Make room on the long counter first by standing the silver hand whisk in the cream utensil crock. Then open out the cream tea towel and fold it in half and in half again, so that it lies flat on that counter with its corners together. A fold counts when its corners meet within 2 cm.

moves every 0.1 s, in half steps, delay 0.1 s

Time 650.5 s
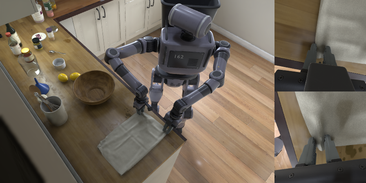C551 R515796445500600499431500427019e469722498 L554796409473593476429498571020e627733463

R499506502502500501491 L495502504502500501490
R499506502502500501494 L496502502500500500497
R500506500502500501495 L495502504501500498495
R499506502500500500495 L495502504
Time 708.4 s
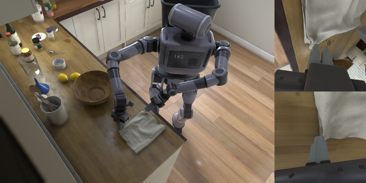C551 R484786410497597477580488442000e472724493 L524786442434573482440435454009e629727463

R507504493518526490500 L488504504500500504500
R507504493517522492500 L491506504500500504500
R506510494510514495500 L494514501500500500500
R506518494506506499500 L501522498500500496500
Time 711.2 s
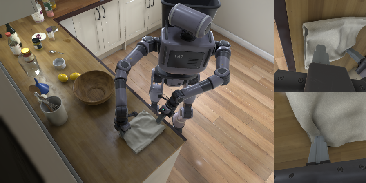C551 R488795405502600493565494424000e486731480 L542786418455585472431447450000e632726462

L515534481503494492500
L510530485503494495500
L510518485500496496500
L511510486
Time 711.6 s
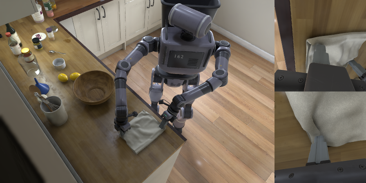C551 R488795405502600493565494424000e487731480 L547793413462588472431452446000e630730462

L511504486499500497500
L510506488499500497500
L505508492
L502510497
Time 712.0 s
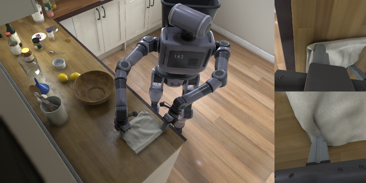C551 R488795405502600493565494424000e487731480 L549794410463588471430453446000e630731462

hold
hold
hold
L500494500
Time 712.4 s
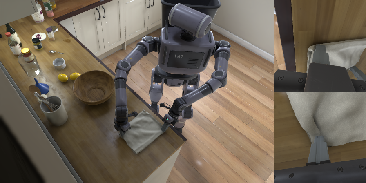C551 R488795405502600493565494424000e487731480 L549795410463588471430453446000e630732462

L499484502
L500468504498500503500
L497458508497500505510
L490458520498502506507
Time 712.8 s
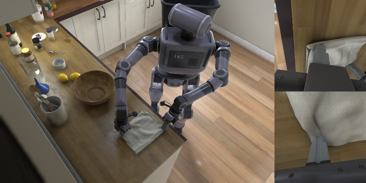C551 R488795405502600493565494424000e487731480 L549790411462588470431452447000e631729462

L480466535502504508510
L469480553504506509500e506474502
L460492567506508509506e498482503
L454498577508510510500
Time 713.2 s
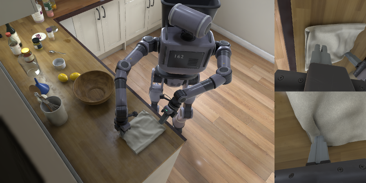C551 R488795405502600494565494424000e486731480 L544784420456586472432448448012e634724461

L454498577508510510507
L457498575508510510500
L458498570508510510504
L463500562506508509500
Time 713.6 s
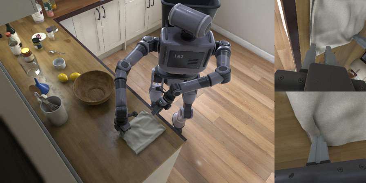C551 R488795405502600493565494424000e487731480 L535783436448583481432446450027e632722462

L471500550506508506500
L480500535504506505500
L488500519
L495500508
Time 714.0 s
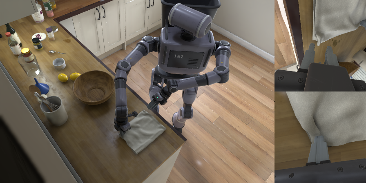C551 R488795405502600493565494424000e487730480 L529783445444582486432445452027e630723463

hold
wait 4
L499502497
hold
hold
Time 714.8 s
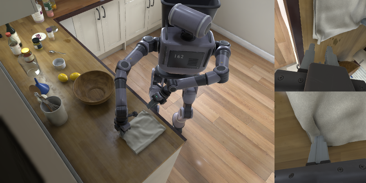C551 R488795405502600493565494424000e487730480 L529783446444581486432445452027e629723463

hold
L504502493
L508502484498498499494
L517502466498496496500
L527504451495494492486
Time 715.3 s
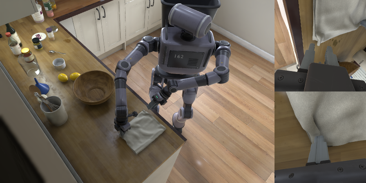C551 R488795405502600493565494424000e487730480 L530784444444582485432445452027e630723463

L535506434494492491500
L541506424492490490494
L542506418492490490500
L542508418492490490495
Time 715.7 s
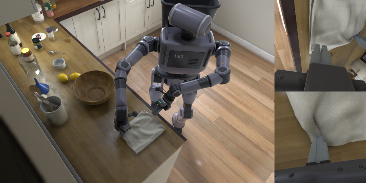C551 R488795405502600493565494424000e486730480 L538785429451584478432447450005e632724462

L539512428492490490500
L532518442495492490500
L522528462498494492500
L514534478502496494500
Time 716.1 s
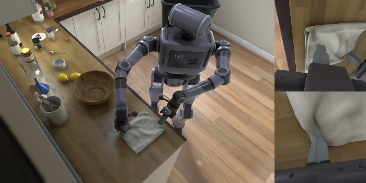C551 R488795405502600493565494424000e487730480 L545787416458586471431449448000e632726462

L510534488502498494500
L509528489502498494500
L510516488500498496500
L514506485
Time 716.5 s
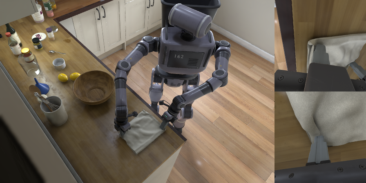C551 R488795405502600493565494424000e487730480 L547793413462588472430453446000e630730462

L514502485499500497500
L511502486499498497500
L509500489
L509500489498500499500
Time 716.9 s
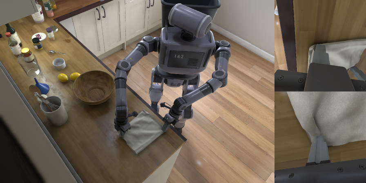C551 R488795405502600493565494424000e487730480 L550794410464589471430454446000e630731462

L507500493
L503502495498500499500
hold
hold
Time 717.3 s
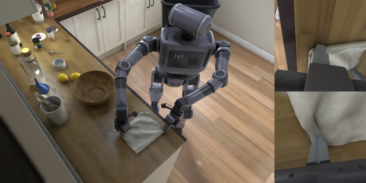C551 R488795405502600493565494424000e487730480 L552794408465589470429454446000e631731462

hold
L500498500
R500502500 L500492500
R500494500 L502484501
R500482500 L502470501
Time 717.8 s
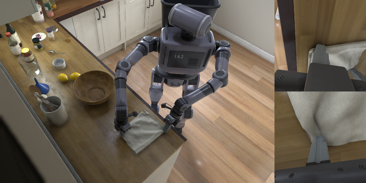C551 R488795405502600494565494424000e487730480 L552794408465589470429454446000e631730462

R499470502 L503456502
R500464504 L511442502
R496468510 L520434498
R492478521504502500500 L537430490
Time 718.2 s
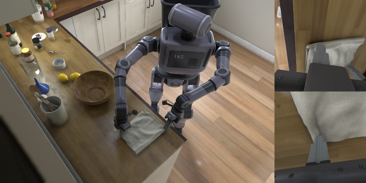C551 R488789406502600493565494425000e485727482 L553783409465589470429454446000e635723461

R485488531506502502500 L551428487
R485494535506500502500 L560426484e549454500
R485496535504500500500 L558426483
R487496532504500500500 L550436484
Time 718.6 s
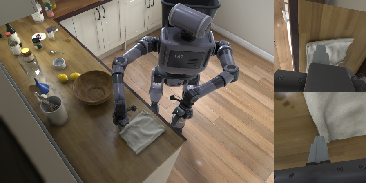C551 R486786411501600497565497424000e481725485 L563769406465589470429454446000e643716461

R488496526504500500500 L541450488
R492498516504500500500e494490506 L529466492
R496500510 L518478495
R498500503 L508490498
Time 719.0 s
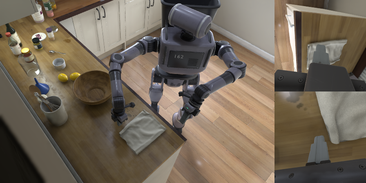C551 R483785417500600500565500424000e477723489 L572758403465589470429454446000e650711462

R499500502
hold
hold
R510496506
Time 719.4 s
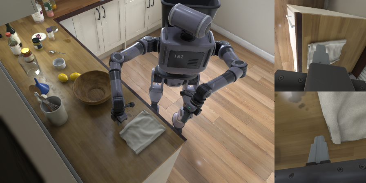C551 R483785417500600500565500424000e477723489 L573757403465589470429454446000e650711462

R524494515
R543488530 L500500500
R560486543500500500511
R571488549
